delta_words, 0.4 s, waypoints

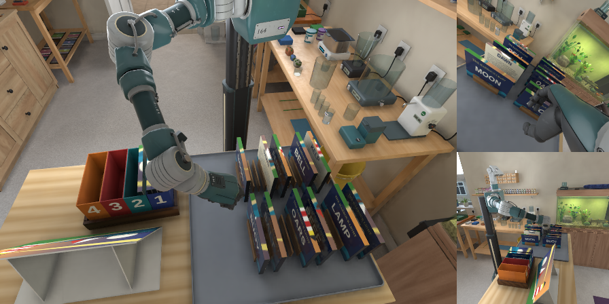R -8 568 327, 0 100 8, 99 -1 16, 32, tips 15 23 124, 24 70 125, 6 70 125, -10 41 66, -22 39 59. Base. Camera 757, 1 76 65, 100 -1 0

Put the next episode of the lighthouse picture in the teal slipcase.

R right 90 down 20 near 44 tipnear 4 cw 1t499500500i499500500m500500500r500500500l500500500 B500500501
